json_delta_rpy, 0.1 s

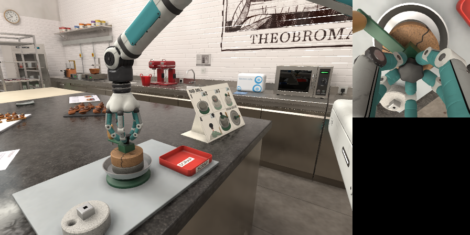R 718 -2 167, 0 -1 -100, -94 34 -1, 32, tips 0 -24 147, 23 -7 148, 13 20 146, -15 19 147, -23 -8 148. Camera 229 457 411, 51 -82 -27, -85 -53 -1

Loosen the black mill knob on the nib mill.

{"arm": {"grip": 0.10, "thumb": {"thumb_x": 0.0, "thumb_y": -7.8, "thumb_z": 1.5}, "index": {"index_x": 6.8, "index_y": -2.7, "index_z": 1.2}, "middle": {"middle_x": 4.0, "middle_y": 5.1, "middle_z": 0.9}, "ring": {"ring_x": -3.2, "ring_y": 4.7, "ring_z": 1.2}, "little": {"little_x": -5.4, "little_y": -1.1, "little_z": 1.1}}}
